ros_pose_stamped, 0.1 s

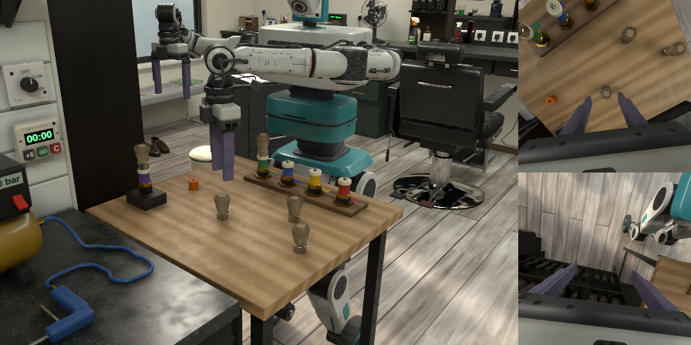R 256 -422 180, 0 0 -100, 0 100 0, 128. L 586 94 124, -1 0 -100, 47 88 0, 62. Base. Camera 1379 803 542, -74 -56 -37, -61 80 0
right_pose: {position: {x: 0.2558, y: -0.4218, z: 0.1803}, orientation: {x: 0.000, y: 1.000, z: 0.000, w: 0.000}}
right_gripper: {position: 0.1280}
left_pose: {position: {x: 0.5858, y: 0.0936, z: 0.1239}, orientation: {x: -0.241, y: -0.971, z: 0.000, w: 0.005}}
left_gripper: {position: 0.0616}
base: {forward: 0.0000, left: 0.0000, turn_left: 0.000}

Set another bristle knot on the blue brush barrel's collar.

right_pose: {position: {x: 0.2559, y: -0.4217, z: 0.1802}, orientation: {x: 0.000, y: 1.000, z: 0.000, w: 0.000}}
left_pose: {position: {x: 0.5923, y: 0.0949, z: 0.0939}, orientation: {x: -0.164, y: -0.986, z: 0.000, w: -0.002}}
